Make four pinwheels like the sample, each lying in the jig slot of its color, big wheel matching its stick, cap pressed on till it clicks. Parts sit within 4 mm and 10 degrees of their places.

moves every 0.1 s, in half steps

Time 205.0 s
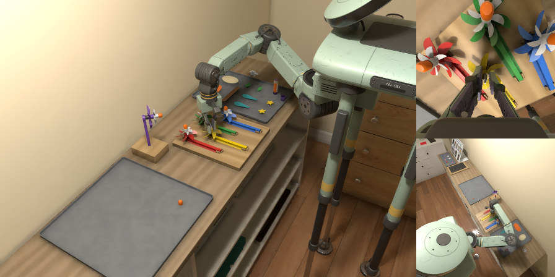C541 R491746550500600500592500538013e552688617

R500504500
hold
hold
R500502500500500500515
hold
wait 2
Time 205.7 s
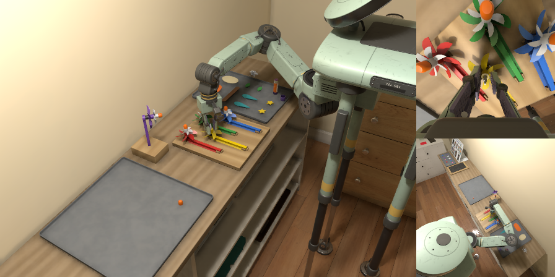C541 R491746550500600500592500538025e552688617

hold
hold
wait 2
R500474500500504500500
R501448503500510500500
R507426514500514500500
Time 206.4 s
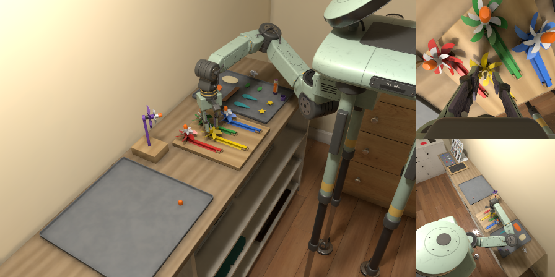C541 R491743550500600500593500536028e553685616

R514422531500518500500
R523448559500518500500
R534480582500518500500
R540498598501520498500
R542504599501520498500
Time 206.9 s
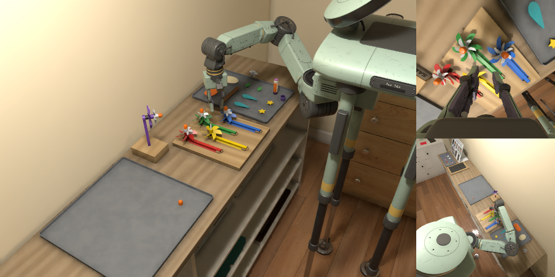C541 R499730567500600500598501519028e570683622

R540506598501518498500
R541506596500518500500
R540506594500518500500
R541506596501520498500
R539506596501520498500
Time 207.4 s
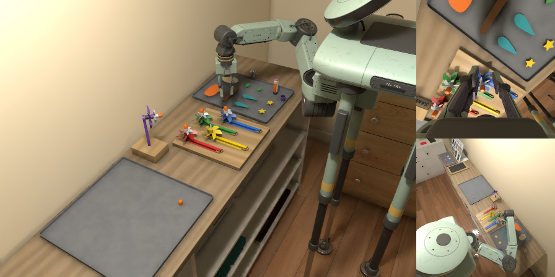C541 R510731593500600499600500501028e592688626

R539506596503518499500
R541506596502518501500e562504494
R543504597500520500500e565480484
R541504596501520498500e559478483
R539504596503518499500e547496489
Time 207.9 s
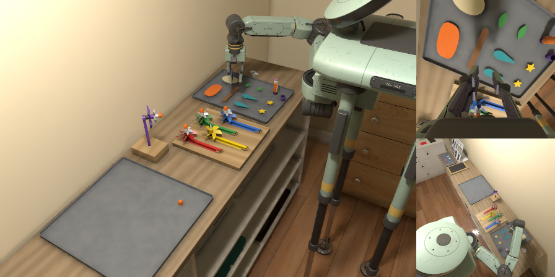C541 R521732619500600499599500483028e610688624

R539506596502518501500e538508494
R541506596500518500500
R541506596500518500500
R539506596503520499500
R537506595503520499500
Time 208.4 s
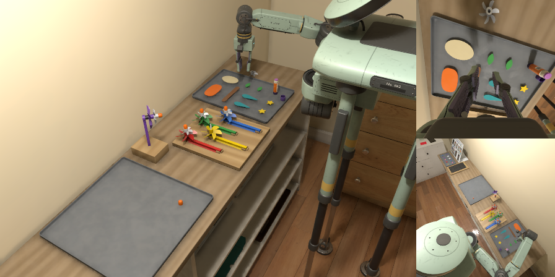C541 R532734646500600499594500466028e618691623

R540506598503520499500
R540508594502518501500
R537514590502518501500
R532536579501518498500
R522560561501518498500
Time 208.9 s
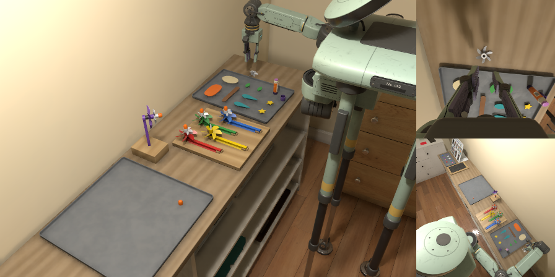C541 R543738670500600499586499450028e618694624

R511564534502514501500
R504552511502510501500
R500528500
hold
R498502499
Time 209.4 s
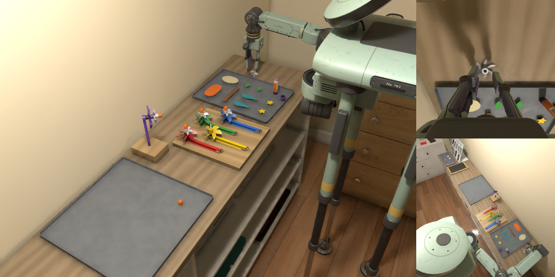C541 R544749675500600499582500443028e618699625

hold
hold
hold
R500516500
R500530500
R500536500
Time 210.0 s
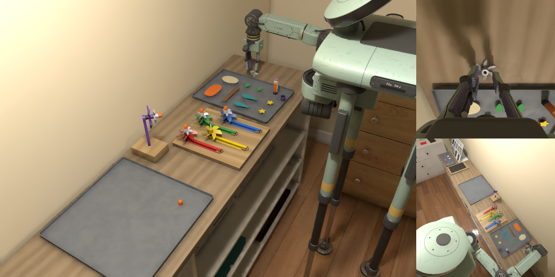C541 R544753675500600499582500443028e619701625

R500530500
R501516498
hold
hold
R497500501502500501472
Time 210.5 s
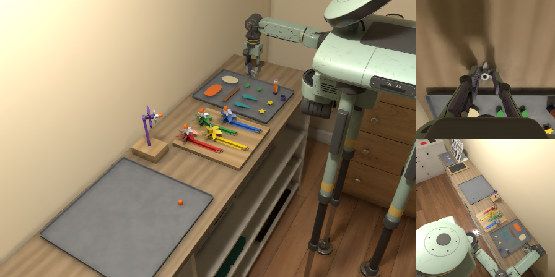C541 R544757675500600500582500443028e619703625

hold
R500500500
hold
hold
hold
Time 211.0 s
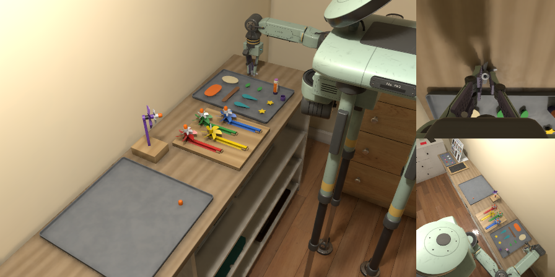C541 R544757675500600500582501443014e620703625

hold
hold
hold
hold
R500474500
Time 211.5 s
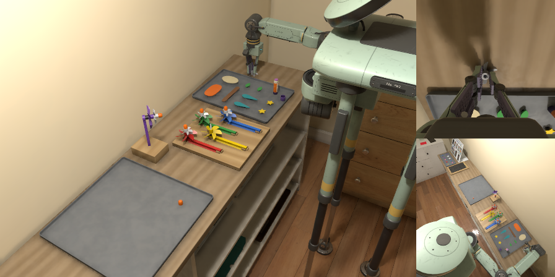C541 R544756675500600500582500443013e620703625

R499444497
R493418486
R489406471
R479410450
R471424434498500499500
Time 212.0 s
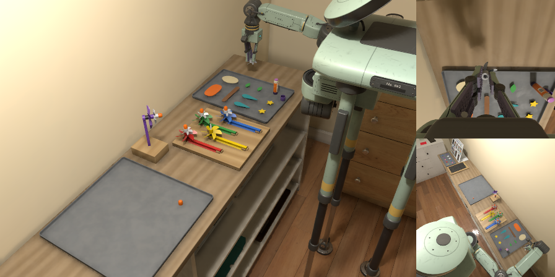C541 R541734667499600501582501443013e618692623

R466444418
R461464409
R459482404
R457494398
R457500398
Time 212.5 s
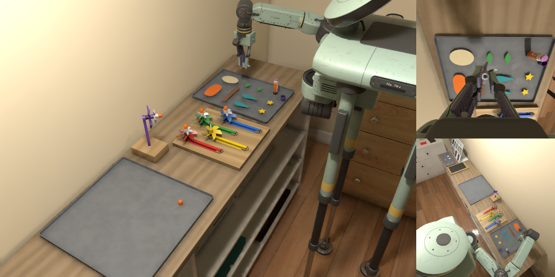C541 R530727641500600501582501443013e617685622

R457502398
R458504401
R457504398
R457504398
R456502400
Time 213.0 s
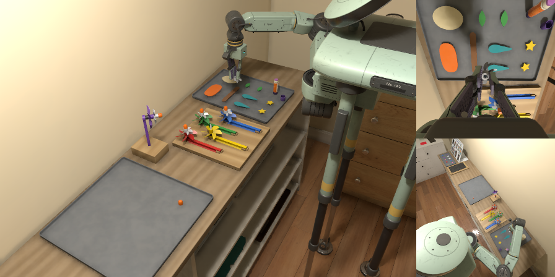C541 R518728614500600501582500443013e609681622

R456502400
R457502398e438494504
R457504398e428508508
R457504398e424500502
R458504401e419502500
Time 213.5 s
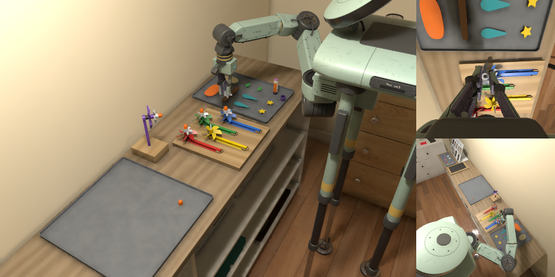C541 R507729587500600500582500443013e591679623

R459502399e408514499
R457504398
R457506403
R458508401e402510479
R460510406e403520477
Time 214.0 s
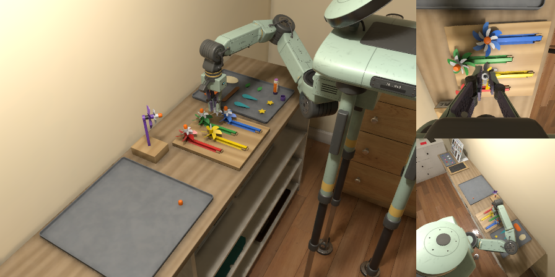C541 R495730559500600500582500443013e565680619

R467516425e426510474
R479518450
R489512475
hold
R500500500
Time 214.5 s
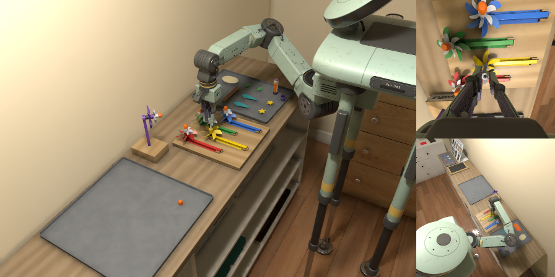C541 R491733550500600500582500443013e554681615

hold
R500502500
R500512500
R500522500
R500528500
R500532500
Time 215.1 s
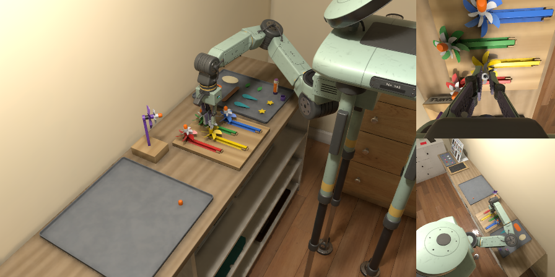C541 R491737550500600500582500443013e553683615

R500528500
R500520500
R500512500
hold
hold
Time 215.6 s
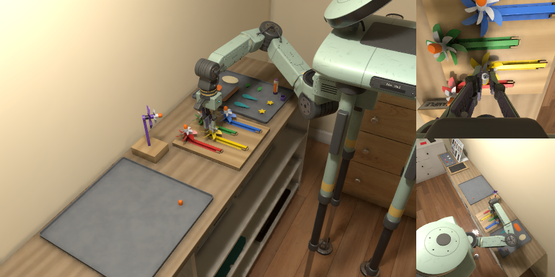C541 R491742550500600500582500443013e553684616

R500502500500500500515
hold
hold
hold
hold
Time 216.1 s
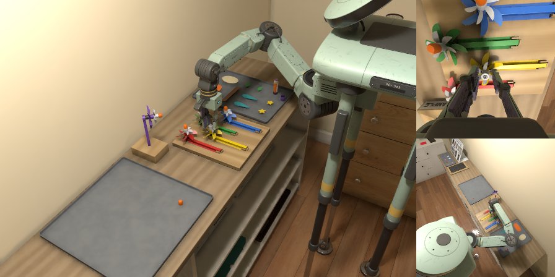C541 R491742550500600500582500443028e553685616

hold
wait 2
R501476498
R498456490
R491462458
R483480424e435498461
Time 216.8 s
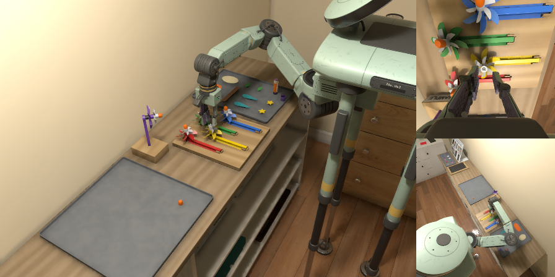C541 R491736546500600500582500443029e551681613

R477494408e416516452
R477502403e418510444
R478508401
R478510401
R477510403
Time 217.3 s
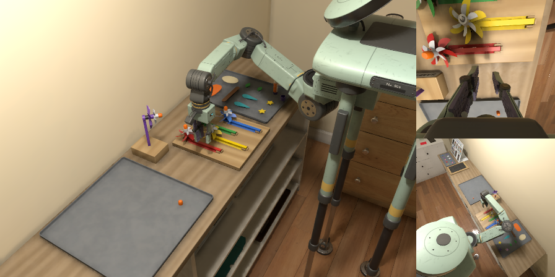C541 R484736520500600500582500443029e530682597

R472510403
R470510404
R468510408
R466510407
R464512406
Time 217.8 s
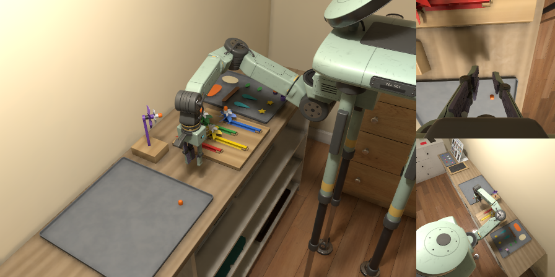C541 R476739494500600500582500443029e515682575

R462514407
R460516411
R459524413
R465534424
R476540447
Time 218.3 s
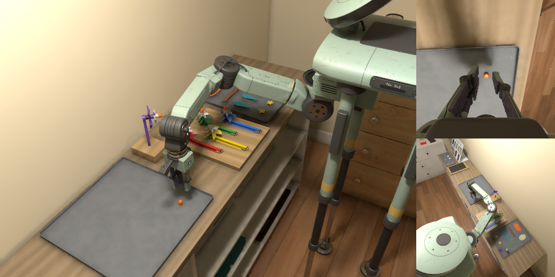C541 R466745470501600500582500443029e506687551

R485540471
R493526490
hold
hold
hold
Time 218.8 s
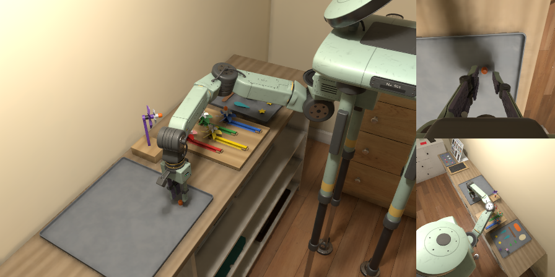C541 R464750466500600500582500443029e505690547

R497516501
R497532501
R497536501
R499530502
R500516500
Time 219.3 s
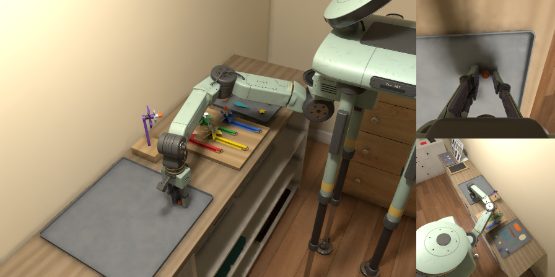C541 R464757466500600500582500443029e504693547

R500506500
hold
R500500500500500500472
R500500500
hold
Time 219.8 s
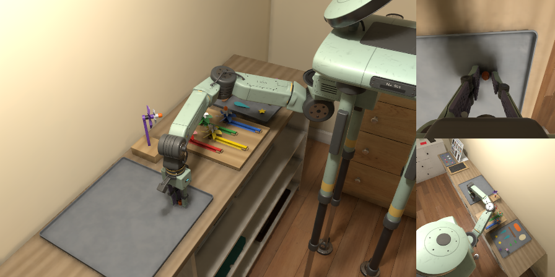C541 R464757466500600500582500443022e504694547

hold
hold
hold
hold
hold
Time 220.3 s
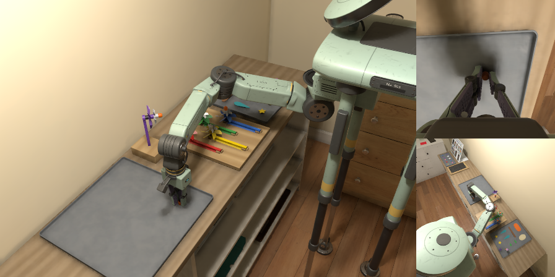C541 R464757466500600500582500443014e504693547

hold
hold
R505480513
R511462529
R519456558
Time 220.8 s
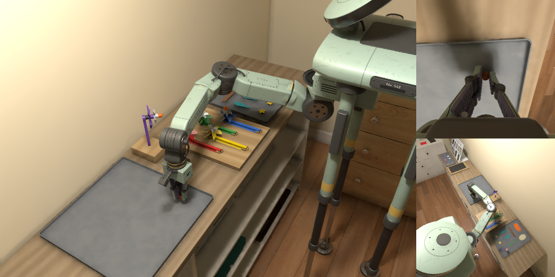C541 R466752471499600500582501443014e505691551

R526462583
R530468596
R531472598
R532474601
R532474601
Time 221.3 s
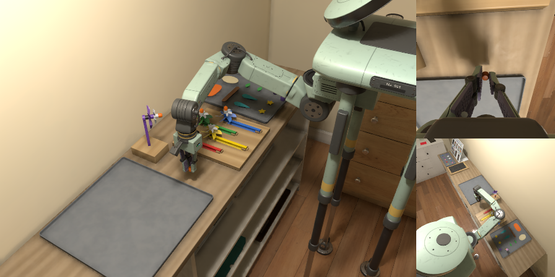C541 R473745494499600499582501443014e514684575

R534476602
R535476600
R533476599
R532476601
R532478601
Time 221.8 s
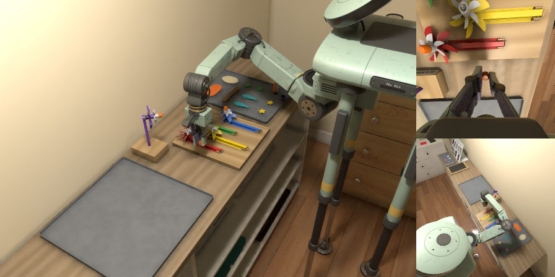C541 R483738523499600500582501443014e530681598

R531480603e572508569
R532482601
R532486597
R526496576
R518504555
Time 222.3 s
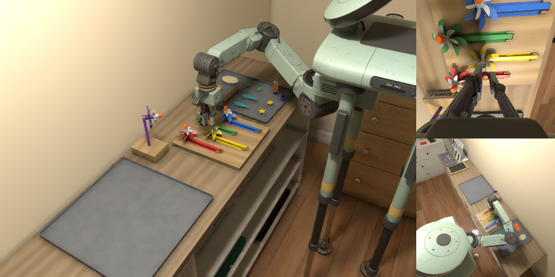C541 R491734548499600500582500443014e550684614

R508506530
hold
hold
hold
R500508500
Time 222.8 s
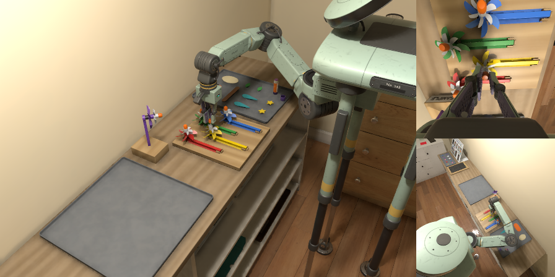C541 R491735550500600500582500443014e552685616

R498516499
R498518499
R498514499
R500514500
R500514500
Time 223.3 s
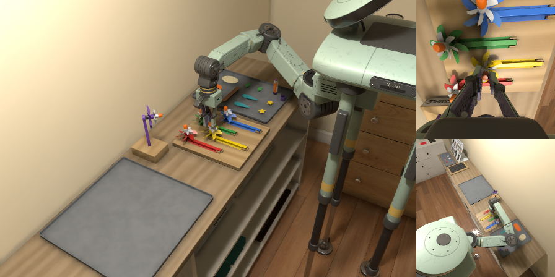C541 R491739550500600500582500443014e552687616

R500510500
hold
hold
R500504500500500500514
R500502500
hold
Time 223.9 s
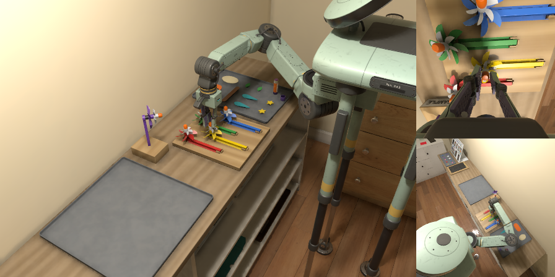C541 R491740550500600500582500443022e552687616

hold
hold
hold
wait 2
R500478500500500500540
R501454503500500500540
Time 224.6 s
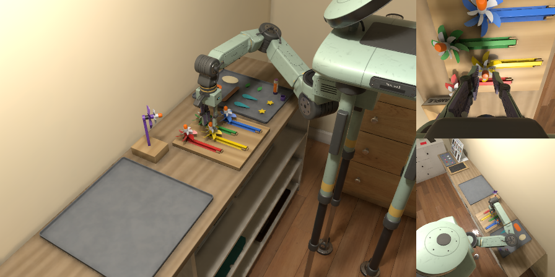C541 R491736550500600500582500443030e552686616

R505430509500500500540
R508424517501500498538
R510436522
R509458524
R506478516
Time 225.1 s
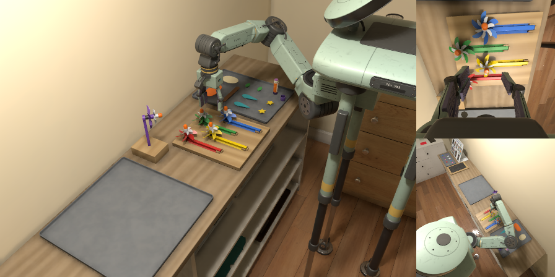C541 R493721555500600500582500443070e557679615

hold
R500500500500500500500
hold
hold
hold
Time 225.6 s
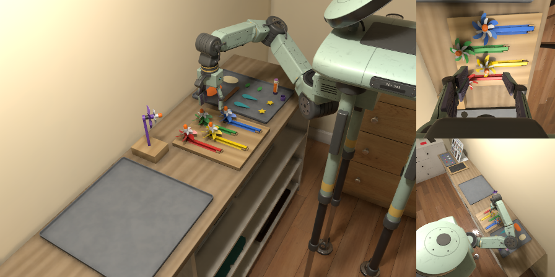C541 R493720555500600500582500443070e557679616

hold
hold
hold
hold
hold
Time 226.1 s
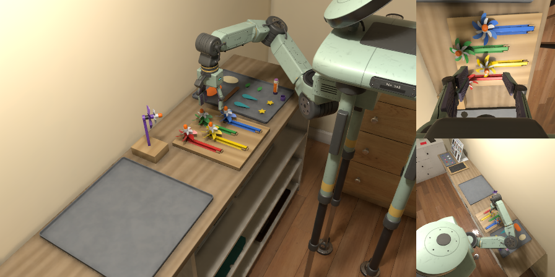C541 R493720555500600500582500443070e557679616

done
